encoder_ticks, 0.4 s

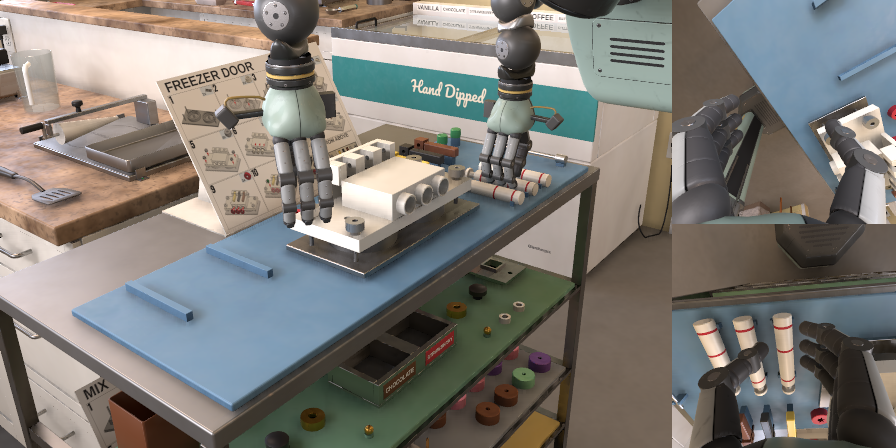R joints 94 49 -124 124 -63 -15 71, 387 -239 70, 1 0 -100, 0 100 0, 35, tips 0 -27 145, 23 26 146, 0 26 146, -23 26 146. L joints 121 60 -128 130 -73 5 -60, 404 300 204, 1 0 -100, 82 -58 1, 98, tips 0 59 145, 23 -58 147, 0 -57 147, -23 -58 147. Torso joints 896. Base. Camera -231 931 566, 61 -67 -42, -75 -66 -4
3121,2606,642,3459,1336,1882,2854,35,0,-27,145,23,26,146,0,26,146,-23,26,146,3426,2736,596,3527,1221,2102,1367,98,0,59,145,23,-58,147,0,-57,147,-23,-58,147,896,0,0,2048

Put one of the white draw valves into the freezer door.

3069,2593,633,3419,1373,1856,2822,35,0,-27,145,23,25,146,0,25,146,-23,26,146,3426,2736,596,3527,1221,2102,1367,99,0,59,145,23,-58,147,0,-58,147,-23,-58,147,896,0,0,2048
